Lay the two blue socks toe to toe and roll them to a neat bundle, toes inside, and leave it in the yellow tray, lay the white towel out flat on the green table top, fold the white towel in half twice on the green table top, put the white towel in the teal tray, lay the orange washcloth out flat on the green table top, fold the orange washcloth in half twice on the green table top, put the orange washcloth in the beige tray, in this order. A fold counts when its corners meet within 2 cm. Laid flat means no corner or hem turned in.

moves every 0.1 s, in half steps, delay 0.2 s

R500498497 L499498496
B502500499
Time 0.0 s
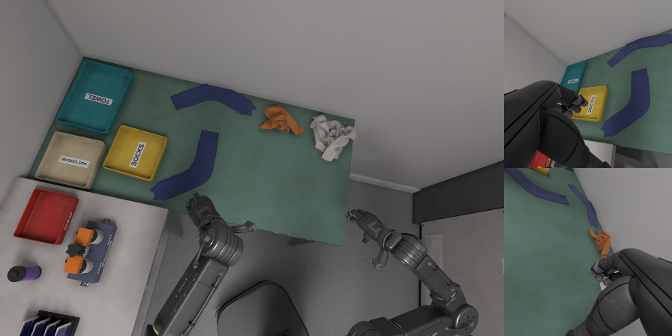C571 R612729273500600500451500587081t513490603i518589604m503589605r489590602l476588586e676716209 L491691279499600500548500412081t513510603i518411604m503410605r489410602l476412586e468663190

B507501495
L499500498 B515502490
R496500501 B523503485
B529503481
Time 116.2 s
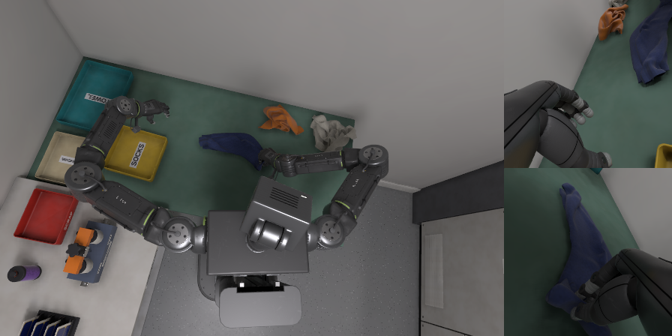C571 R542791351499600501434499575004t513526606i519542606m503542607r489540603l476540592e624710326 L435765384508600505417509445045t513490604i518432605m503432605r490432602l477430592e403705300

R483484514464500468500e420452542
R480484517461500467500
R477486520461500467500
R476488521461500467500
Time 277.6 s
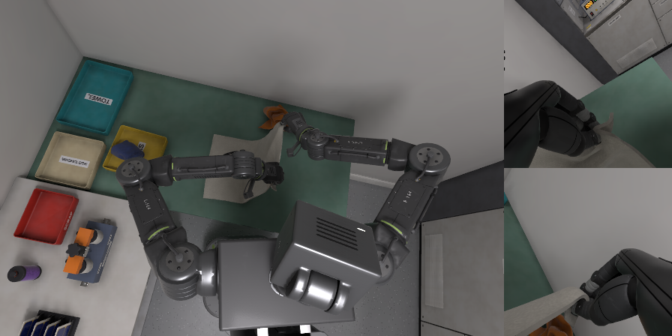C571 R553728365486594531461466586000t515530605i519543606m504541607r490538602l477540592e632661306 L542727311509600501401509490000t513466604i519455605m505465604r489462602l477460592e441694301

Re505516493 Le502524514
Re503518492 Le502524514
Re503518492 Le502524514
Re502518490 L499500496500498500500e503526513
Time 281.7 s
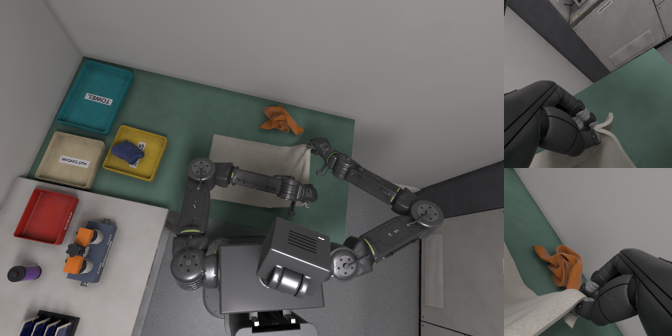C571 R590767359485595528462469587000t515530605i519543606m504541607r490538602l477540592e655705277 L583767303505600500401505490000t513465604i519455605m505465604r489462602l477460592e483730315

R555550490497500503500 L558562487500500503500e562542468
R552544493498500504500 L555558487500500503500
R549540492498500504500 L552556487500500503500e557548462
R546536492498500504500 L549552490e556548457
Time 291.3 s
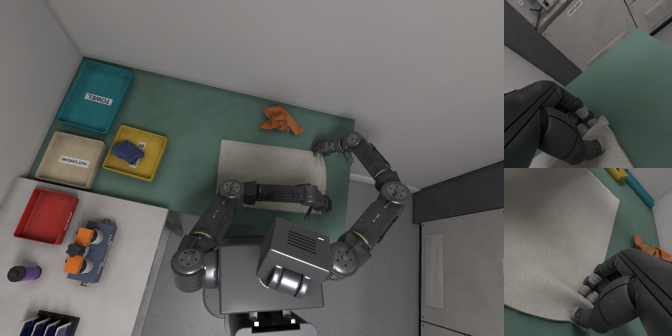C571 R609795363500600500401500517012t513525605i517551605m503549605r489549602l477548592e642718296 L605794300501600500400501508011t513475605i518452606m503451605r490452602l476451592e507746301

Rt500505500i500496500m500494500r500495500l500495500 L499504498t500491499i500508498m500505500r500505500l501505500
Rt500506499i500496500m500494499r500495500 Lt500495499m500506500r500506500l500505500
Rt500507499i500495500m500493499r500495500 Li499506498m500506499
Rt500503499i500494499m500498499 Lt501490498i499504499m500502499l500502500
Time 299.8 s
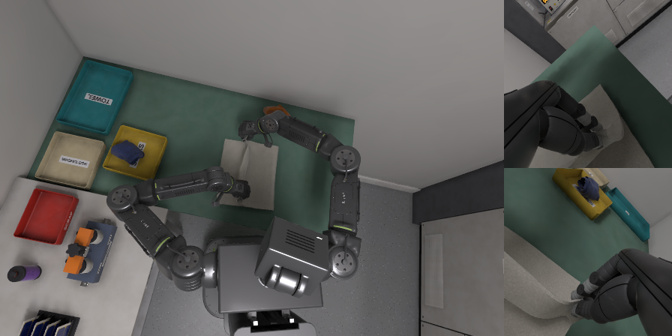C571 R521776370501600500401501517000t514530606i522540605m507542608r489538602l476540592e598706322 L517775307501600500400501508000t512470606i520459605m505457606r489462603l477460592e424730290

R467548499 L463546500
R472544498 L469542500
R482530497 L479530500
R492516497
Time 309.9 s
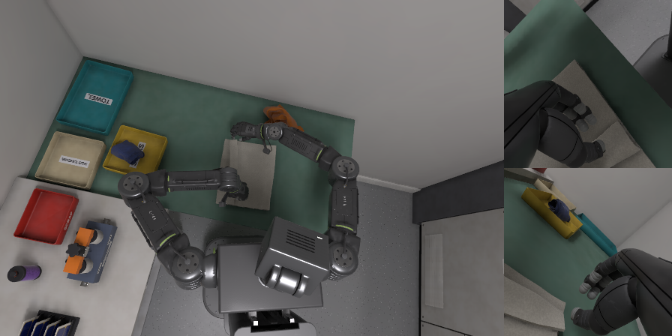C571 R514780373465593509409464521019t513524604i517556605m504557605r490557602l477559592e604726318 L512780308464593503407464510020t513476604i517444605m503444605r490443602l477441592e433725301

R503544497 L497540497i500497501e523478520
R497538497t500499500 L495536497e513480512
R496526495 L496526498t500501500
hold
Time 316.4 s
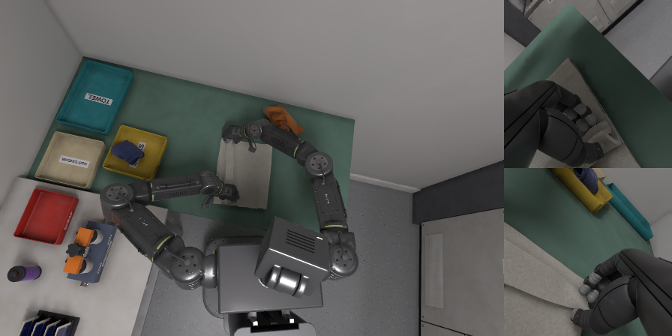C571 R507793374493600502402493520015t513524604i517552605m504551605r490549602l477551592e582722322 L506792308492600501401492511021t512477604i518444605m504444605r490447602l477446592e420722289

Rt500504500i500495500m500496500r500495500l500494500 Lt500496500i500507500m500505500r500506500l500505500
Rt500505500i500494500m500495500r500495500l500494500 Lt501495500i500507500m500505500r500506500l500505500
Rt500505500i500494499m500495500r500495500 Lt501494500i500507500m500505500r500506500l501505500
Rt500506500i500493499m500495500 Lt501493500i500508499m500505500r500506500l501505500
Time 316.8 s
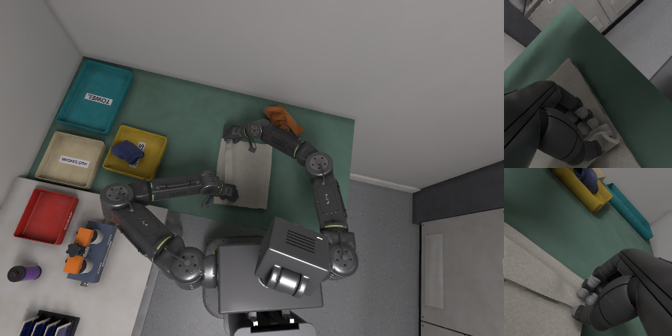C571 R507793374493600502402493520007t513528605i517548606m504547605r490543602l476544592e582722322 L506791308492600501401492511013t512475605i518450606m504449605r490453602l476453592e420722289

Rt500507500i500493498m500494500 Lt501497500i500508498m500506500r500505500l500505500
Rt500505499m500494499 Lt501497499i500507498m500506500l500503500
Rt501510497m500496498 Lm500506499
Rt501516495i499492497m500495497 Lm500507499
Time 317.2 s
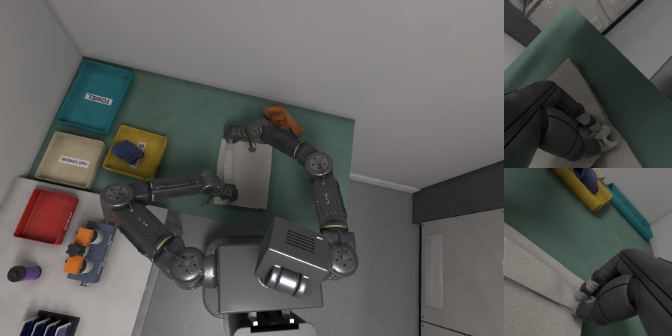C571 R507793374493600502402493520002t512529606i518544606m503543607r490539602l476540592e582722322 L506791308492600501401492511008t511475606i518456606m504454606r489460603l477459592e420722289

Rt501519494i499491497m501495497 Lt502488498m500502499
Lt503483496i499505498m500503498
Lt503480495i499507497m500504497
hold
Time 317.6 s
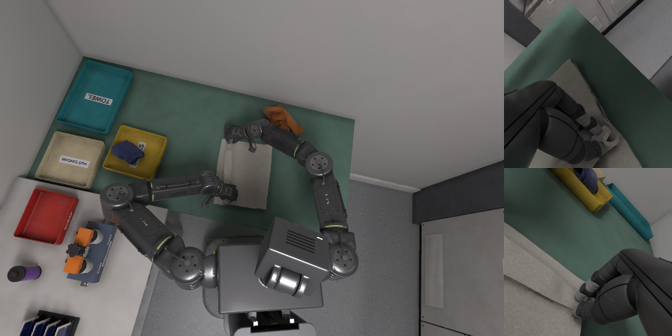C571 R507793374493600502402493520001t512529606i518543606m503542606r490538602l477540592e582722322 L506791308492600501401492511007t511477606i518459605m503457607r490462603l477460592e420722289

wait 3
Rt502523491i498489495m500493496 L500500497t504478493i498510496m501506497
Rt503528489i498486494m500492495 Lt504474490i497513494m501507496
R502496499 L500498497t504473490m501508496
R503492497i499486494 L502494496
R506488498m501491496 L505490496
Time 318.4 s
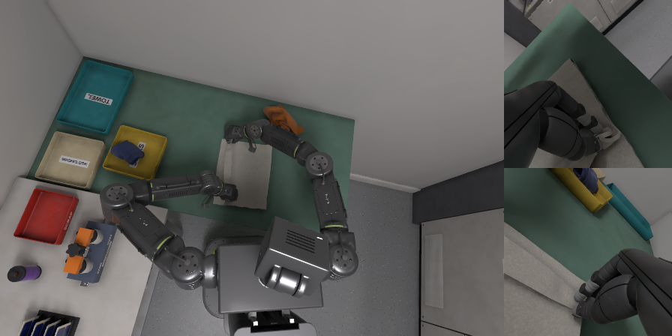C571 R507793374493600502402493520000t512530606i517543606m503542606r490538602l477540592e582722322 L506791308492600501401492511002t511472605i520459605m503457605r489461603l477460592e420722289

R510482497 L507484496i496513494
R513476497 L512476495t504474490
R515468495 L516470497
R516466497 L517466496m501508496e507482515
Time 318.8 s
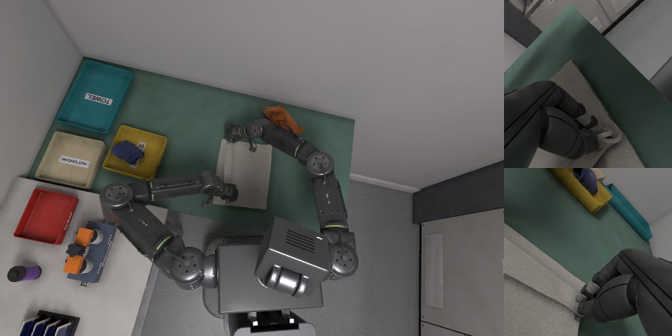C571 R508791374493600502402493520000t512531606i516543606m503543607r490538602l477540592e583721322 L506790308492600501401492511001t511471605i520459605m503457606r489461603l477460592e420722289

R513472497 L513474497i496513494
Lm500509496
hold
Li498515493
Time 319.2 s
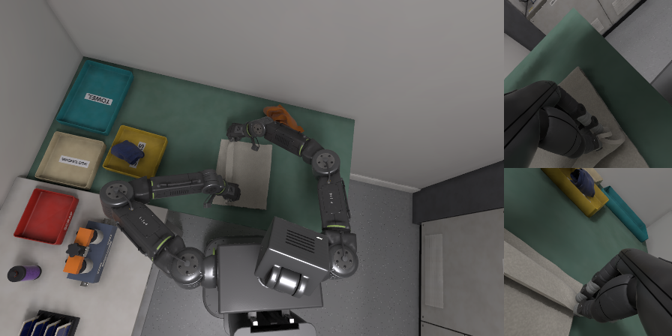C571 R510787373493600502402493520000t512531606i516543606m503543607r490538602l477540592e586717322 L508785308492600501401492511000t511471605i520459605m504456606r489461603l477460592e421719291

hold
hold
R519478494499498498500 L520480496500500497500
R536456493499496496500 L536462493499498493500
R552438493499496493500 L550446491499498493500
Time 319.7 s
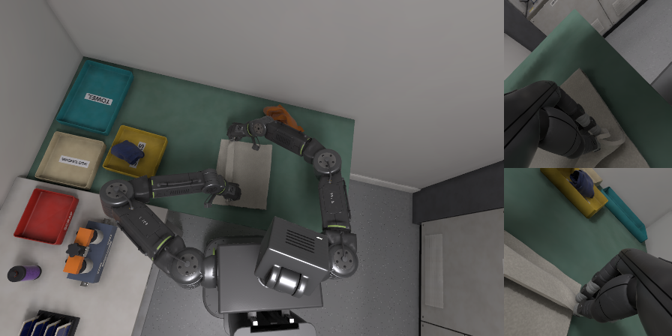C571 R510786373493600502402493520000t512531606i516543606m503543607r490538602l477540592e587717323 L509785308492600501401492511000t508470605i517458605m502457606r489461603l477460592e421719291

R560432490498496491500 L557440490499498490500
R567428489498496491500e554440496 L562438492499496490500
R573428490498496491500 L566436491499496490500
R580422489 L572432491
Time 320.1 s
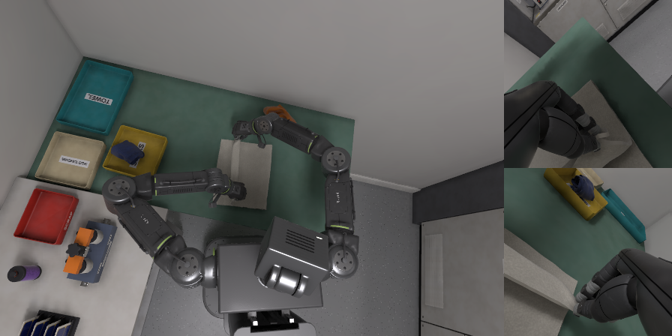C571 R516778373496600501402496518000t512531606i516543606m504543607r490538602l477540592e594711323 L515778307496600501401496510000t508470605i517458605m502457606r489461603l477460592e424718294

R586416489499498496500 L579428493499498496500
R592410490 L584424494
R596410489e576452469 L588424493
R600420488 L592432490e584464557
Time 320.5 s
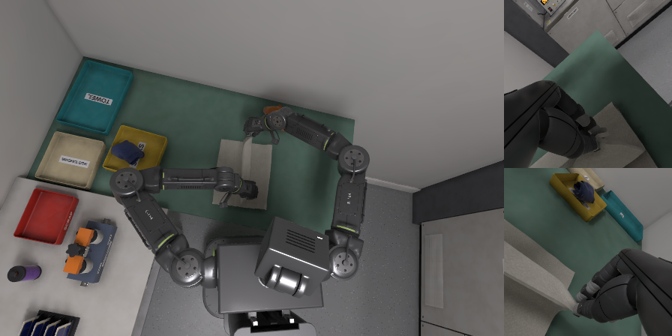C571 R529766371500600501401500517000t512531606i516543606m504543607r490538602l477540592e604701320 L526767306500600500400500508000t508470605i517458605m501457606r489461603l477460592e430715301

R605434487e575470462 L593444489
R613458487 L600466488
R620482486 L607486487
R629512487 L615510486
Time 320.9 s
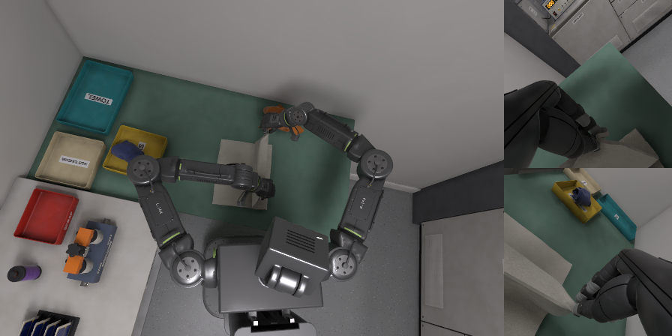C571 R544754370500600501401500517000t512531606i516543606m504543607r490538602l477540592e617695315 L540756305500600500400500508000t508470605i517458605m501457606r489461603l477460592e443709310

R631530487e572526452 L617528486
R626540487 L612538486
R610542487 L599540486
R580532489 L572530488
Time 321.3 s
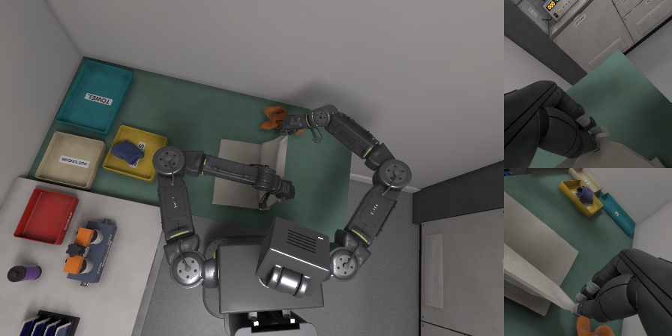C571 R564753368500600501401500516000t512531606i516543606m504543607r490538602l477540592e630696307 L558756303500600500400500508000t508470605i517458605m501457606r489461603l477460592e461708317

L540518492
R500496497 L499498496
R462478501e480484517 L463480500
R426464503 L432468503
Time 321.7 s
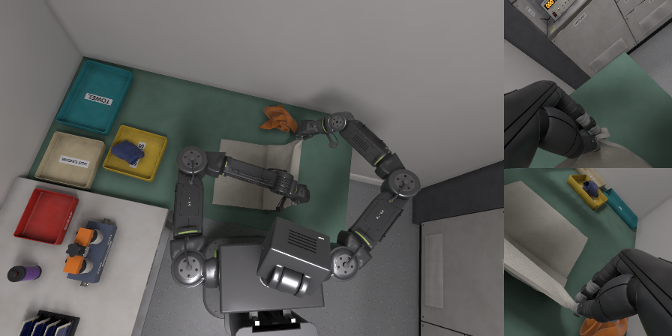C571 R579759366500600500401500516000t512531606i516543606m504543607r490538602l477540592e637700301 L572761301500600499400500508000t508470605i517458605m501457606r489461603l477460592e475712318

R406458504 L412462505
R395464503 L400470507
R393474505e437480543 L399478508
R395490506 L402492508
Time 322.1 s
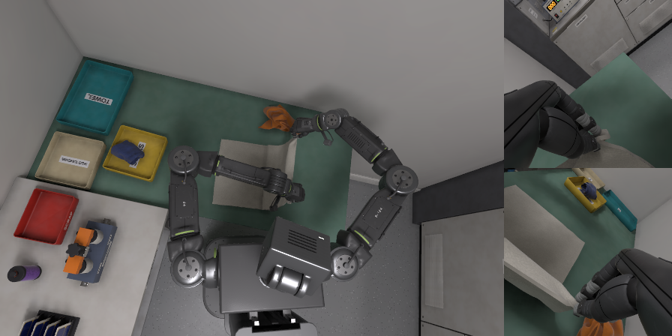C571 R570755367500600500401500516000t512531606i516543606m504543607r490538602l477540592e633697305 L564757302501600500400501508000t508470605i517458605m501457606r489461603l477460592e467710318

R397506506 L407504509
R396520505 L412514507
R396530505e423510540 L415522505e417508458
R400536504 L416530504
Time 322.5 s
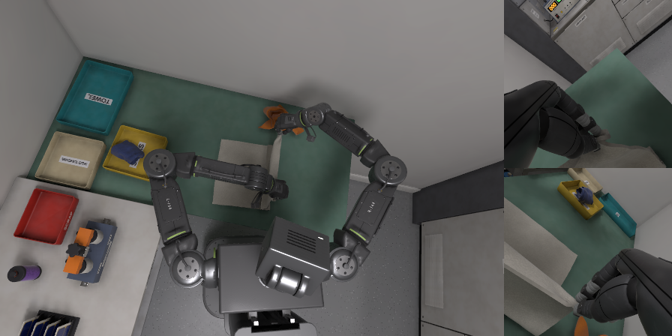C571 R554753369501600500401501516000t512531606i516543606m504543607r490538602l477540592e624695311 L548755304501600500400501508000t508470605i517458605m501457606r489461603l477460592e451709313

R403542504 L418536502
R406548504 L419542501
R409556504 L419548501
R412566505e414540526 L420558502
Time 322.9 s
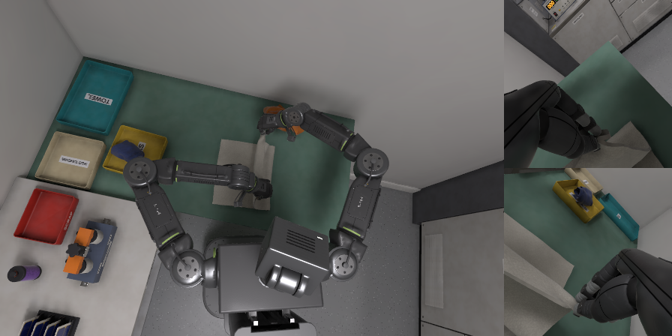C571 R538758370501600500401501516000t512531606i516543606m504543607r490538602l477540592e612696317 L535760305501600500400501508000t508470605i517458605m501457606r489461603l477460592e437711306

R412574505 L420568505
R415584502 L423580508
R421586500 L430584507
R443566499 L451562505
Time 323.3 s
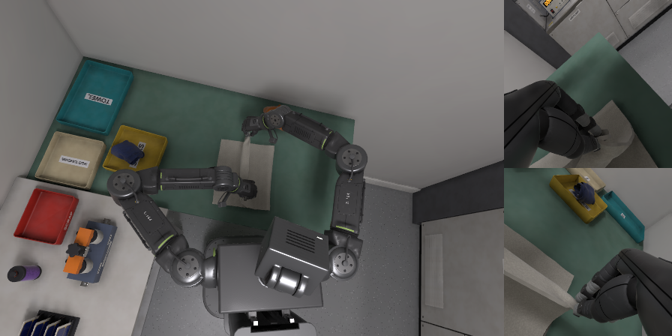C571 R523768371501600500401501516000t512531606i516543606m504543607r490538602l477540592e599702322 L522768306501600500400501508000t508470605i517458605m501457606r489461603l477460592e426715297

L472536501
hold
L499504498
hold
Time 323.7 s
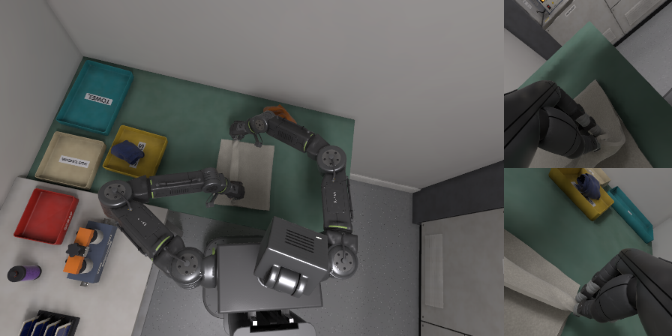C571 R513779372500600500401501516000t512531606i516543606m504543607r490538602l477540592e588711323 L513779307501600500400501508000t508470605i517458605m501457606r489461603l477460592e421719290

hold
R489510499508502488500 L489508499499498493500
R477518501516504479500 L476516500495498485500
R467526502524504469500 L467522499493496480500
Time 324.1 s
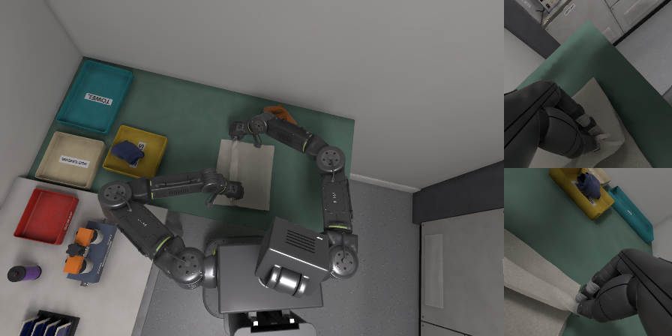C571 R512780372500600500401500516000t512531606i516543606m504543607r490538602l477540592e588711323 L512780307501600500400501508000t508470605i517458605m501457606r489461603l477460592e420720290

R463526503525504465500 L462526499492496478500
R463528503527504464500e411492492 L463528500492494478500e483512465
R463528503527506464500 L463528500492494478500
R463528503528506465500e411518482 L464528502492494478500e487508472
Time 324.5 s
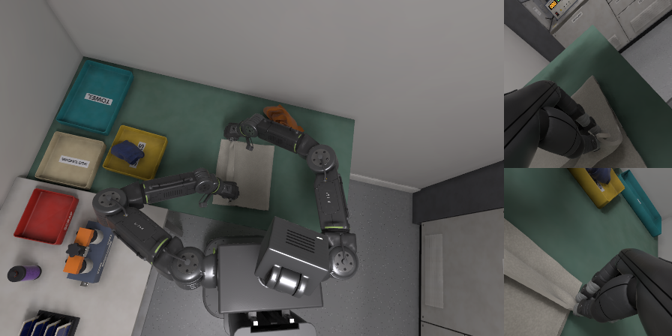C571 R508784373514599509403512519000t512531606i516543606m504543607r490538602l477540592e578708323 L508783307510599497401510507000t508470605i517458605m501457606r489461603l477460592e416721284

R463526503527506467500 L466526500492494478500e483522456
R473518502519504476500e436526481 L475520498494496484500
R484508500512502487500
hold
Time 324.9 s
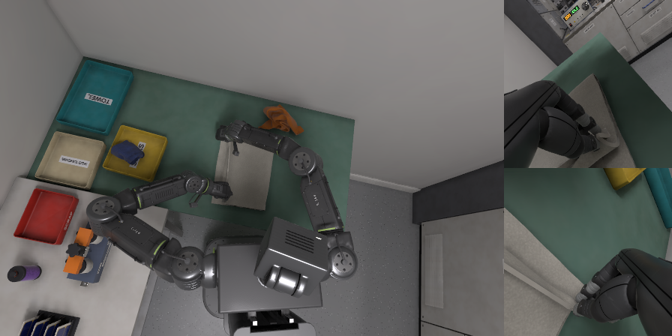C571 R503788374534592522407528525000t512531606i516543606m504542607r490538602l477540592e564708321 L503787308522597492403522503000t508470605i517458605m501456607r489461603l477460592e413723278

Lr500501499
hold
hold
L500500497
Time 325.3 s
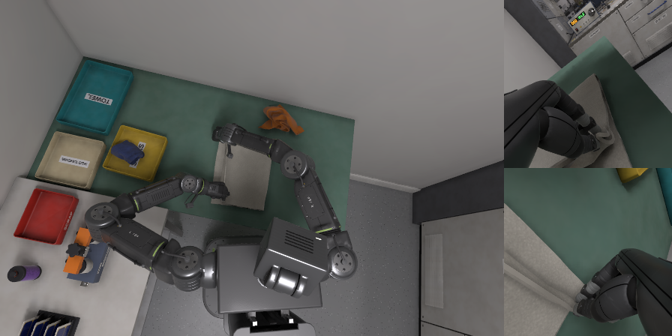C571 R501790374539588526409533527000t512531606i516543606m504542607r490538602l477540592e560710319 L501788308526596491404526502000t508470605i517458605m501456607r489461603l477460592e412726275

R510490497498498501500 L510492497501500502500
R532466494492498509500e557486517 L533470495504502507500e511484528
R555440490487496519500 L560446493506504513500
R572422488484494524500 L580428492509504516500
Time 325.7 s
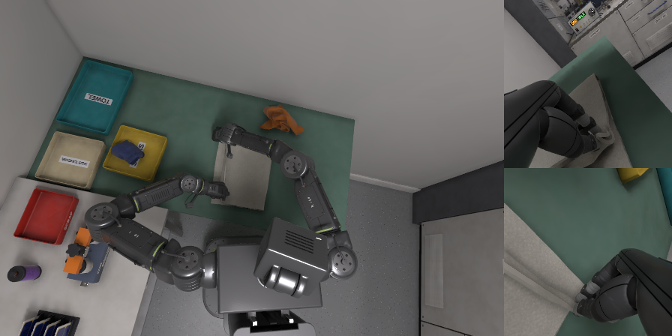C571 R501789374539588526409533527000t512531606i516543606m504542607r490538602l477540592e560710320 L501788308526596491404526501000t508470605i517459605m501456607r489461602l477460592e412725275

R582414488481494527500 L589420490510504518500
R589412487479494528500 L589420490512504516500
R595414487480494525500 L589420490510504515500
R600412488481494524500 L590422488507504515500
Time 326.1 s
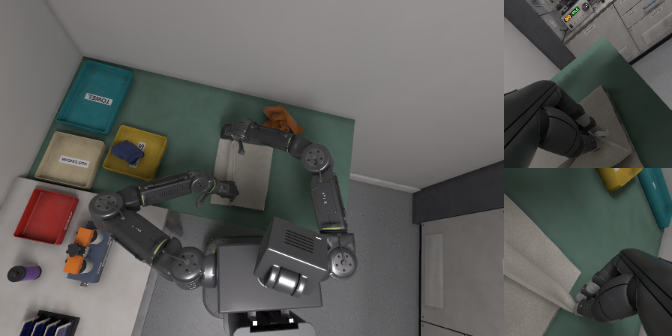C571 R510780373529593520406525523000t512531606i516543606m504542607r490538602l477540592e577704323 L511779307519598495402519505000t508470605i517459605m501457607r489462602l477460592e416721283

R606410488483496523500e626482478 L593422489506502513500e580454587
R613408490484498521500 L594426490503502513500
R617410489486498520500 L596432489502500511500
R620418489486498520500 L599440489501500510500
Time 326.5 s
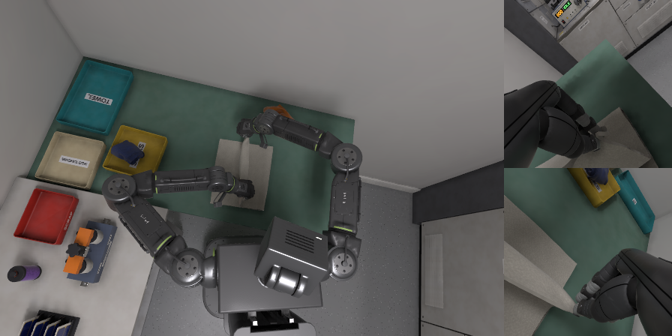C571 R524767371516598511403514518000t512531606i516543606m504542607r490538602l477540592e599700322 L525767306510599499401510507000t508470605i517459605m501457607r489462602l477460592e426715297

R623432489486498517500e601500455 L603452488501500510500
R628456490489498515500 L606468488501500507500
R633480489491498511500 L607486487502502506500e618482551
R637504488 L610502487
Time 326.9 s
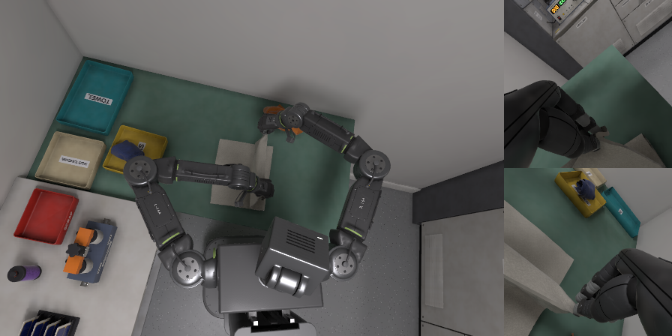C571 R543754369505600504402505517000t512531606i516543606m504542607r490538602l477540592e617699315 L540757305503600500400503508000t508470605i517459605m501457606r489462602l477460592e442708309

R639522486 L615514486
R637536485 L615526483
R634542485e561526448 L612532483
R633544483 L610534484
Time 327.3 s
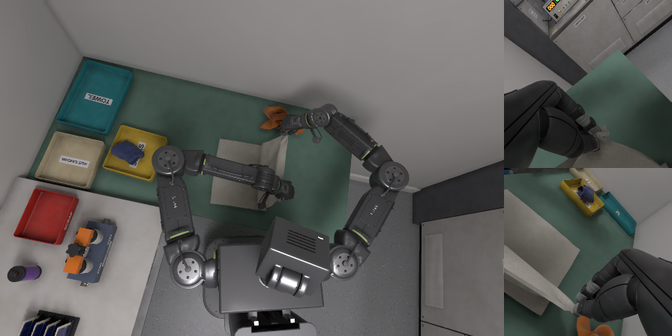C571 R564753368501600501401501516000t512531606i516543606m504542607r490538602l477540592e631701307 L558756303500600500400500509000t508470605i517459605m501457606r489462602l477460592e461706317

R629544484 L609534488
R623538484 L606530488e604548492
R616534485 L602526489e599566483
R609528486 L599526489e594570477
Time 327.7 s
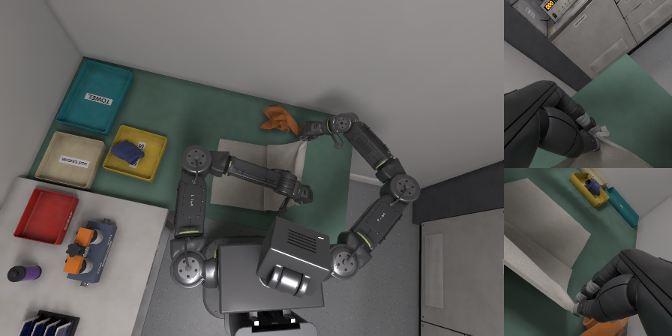C571 R585760366500600500401500516000t512531606i516543606m504542607r490538602l477540592e641706298 L576761301500600500400500509000t508470605i517459605m501457606r489462602l477460592e480710319

R603526488 L596526489
R600524491 L592524487e589558466
R596524492 L586522487
R591522493e506502492 L580518489
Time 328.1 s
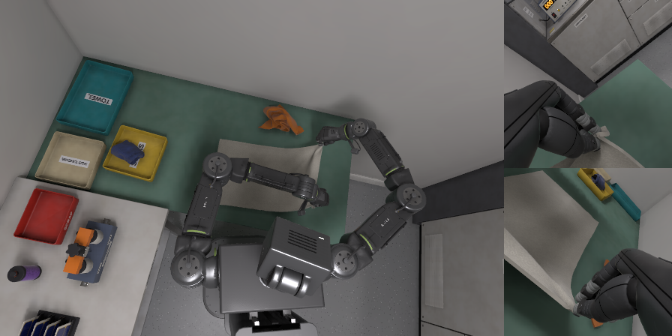C571 R604766364500600500401500516000t512531606i516543606m504542607r490538602l477540592e646708292 L593766299500600500400500509000t508470605i517459605m501457606r489462602l477460592e496719316

R579518493 L570514493
R553510497 L546508495
L523504496
R509500498
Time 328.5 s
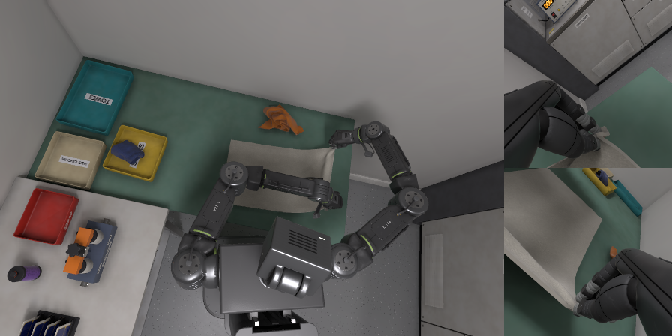C571 R619770363500600500401500516000t512531606i516543606m504542607r490538602l477540592e648709289 L606769298500600500400500509000t508470605i517459605m501457607r489462602l477460592e509725310

hold
hold
hold
hold
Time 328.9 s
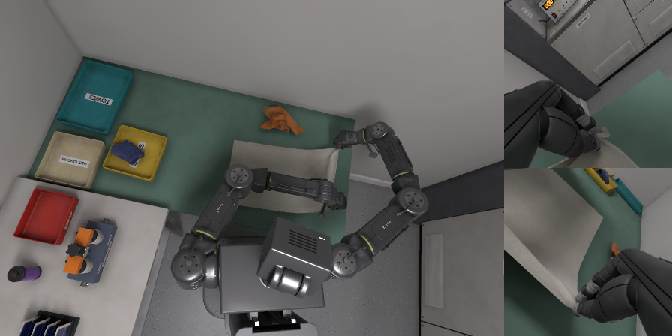C571 R622770362500600500401500516000t512531606i516543606m504542607r490538602l477540592e648710289 L610769297501600500400501509000t508470605i517459605m501457607r489462602l477460592e512725309

R469480498 L470486499
R439462500 L441474498500502500500
R413450501 L416464501500504500500
R402450503 L406464501
R399454502e484480521 L408464503498506501500e446494520
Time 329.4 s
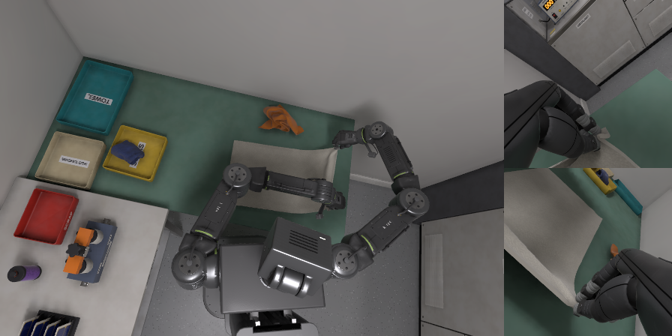C571 R619769362501600500401501516000t512531606i516543606m504542607r490538602l477540592e648709289 L607768298501600501400501509000t508470605i517459605m501457607r489462602l477460592e508725310

R398454504 L408466503498506501500e417488524
R396456505502500499500 L406466504499504498500
R393456508502500496500e469474537 L402466505498502494500
R386456508502500493500 L400464507498502491500
